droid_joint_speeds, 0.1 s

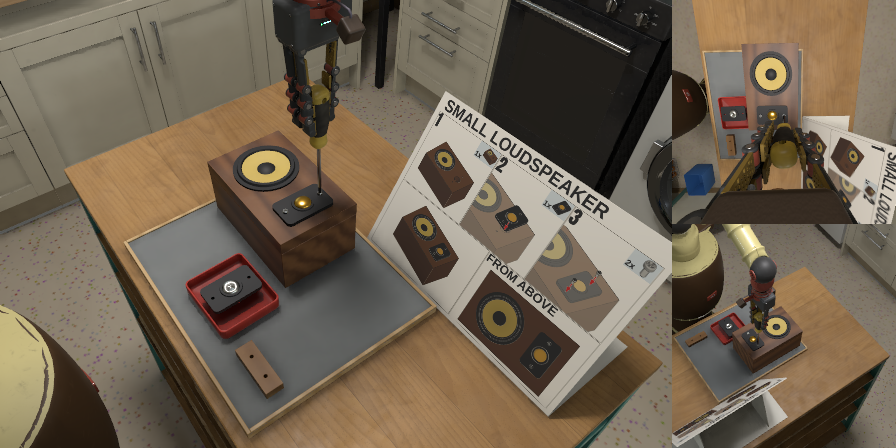R joints 14 13 21 78 0 69 -92, 624 -149 297, -1 0 -100, 98 -21 -1, 31. Torso joints 255. Camera 120 -608 803, 52 43 -74, 64 -77 0

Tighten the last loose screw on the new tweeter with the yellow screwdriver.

[0.00, 0.02, -0.01, -0.01, -0.01, 0.01, 2.13, 0.84, 0.000]
